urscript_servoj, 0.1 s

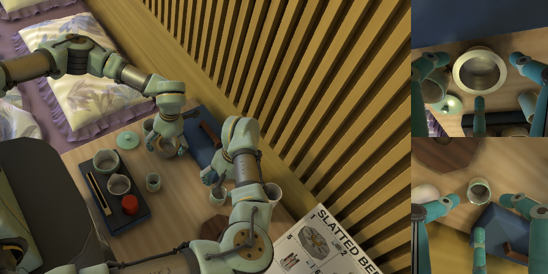R joints 84 23 -92 79 -126 101 115, 569 -115 880, -1 0 -100, 0 100 0, 63, tips 0 -40 147, 34 20 146, -34 19 146. L joints 69 25 -82 86 -143 106 -43, 530 116 803, 0 0 -100, 34 -94 0, 91, tips 0 54 147, 46 -27 147, -46 -27 147. Torso joints 363. Camera 182 -389 1741, 41 40 -82, 81 -57 13
servoj([1.4637, 0.3946, -1.6112, 1.3751, -2.1995, 1.7709, 2.0105]) # right
rq_move(142) # right
set_thumb([0.000, -0.040, 0.147]) # right
set_index([0.034, 0.020, 0.146]) # right
set_middle([-0.034, 0.019, 0.146]) # right
servoj([1.1975, 0.4287, -1.4331, 1.4929, -2.4925, 1.8444, -0.7532]) # left
rq_move(91) # left
set_thumb([0.000, 0.054, 0.147]) # left
set_index([0.046, -0.027, 0.147]) # left
set_middle([-0.046, -0.027, 0.147]) # left
set_torso([0.363])

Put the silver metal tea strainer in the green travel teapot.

rq_move(141) # right
set_middle([-0.033, 0.019, 0.146]) # right
servoj([1.1968, 0.4299, -1.4328, 1.4934, -2.4933, 1.8434, -0.7530]) # left
rq_move(94) # left
set_thumb([0.000, 0.051, 0.147]) # left
set_index([0.045, -0.026, 0.147]) # left
set_middle([-0.045, -0.026, 0.147]) # left
